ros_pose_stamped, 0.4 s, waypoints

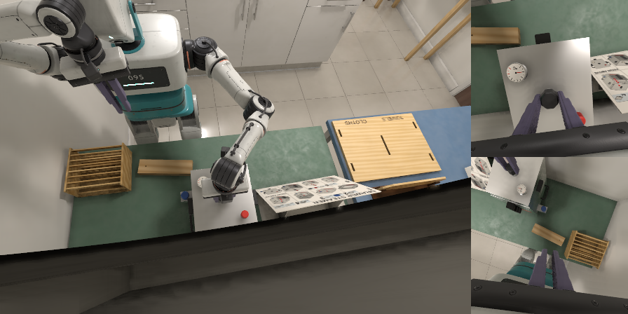R 302 -20 501, 8 4 -100, 15 -99 -3, 12. L 559 234 292, 0 0 -100, 1 100 0, 39. Base. Camera 723 187 1056, -37 14 -92, 18 98 8
right_pose: {position: {x: 0.3020, y: -0.0197, z: 0.5008}, orientation: {x: -0.996, y: -0.074, z: -0.043, w: 0.018}}
right_gripper: {position: 0.0121}
left_pose: {position: {x: 0.5587, y: 0.2342, z: 0.2917}, orientation: {x: 0.006, y: 1.000, z: 0.001, w: 0.002}}
left_gripper: {position: 0.0388}
base: {forward: 0.0000, left: 0.0000, turn_left: 0.000}

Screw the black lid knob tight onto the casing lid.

left_pose: {position: {x: 0.5586, y: 0.2342, z: 0.2918}, orientation: {x: 0.006, y: 1.000, z: 0.001, w: 0.002}}
left_gripper: {position: 0.0588}
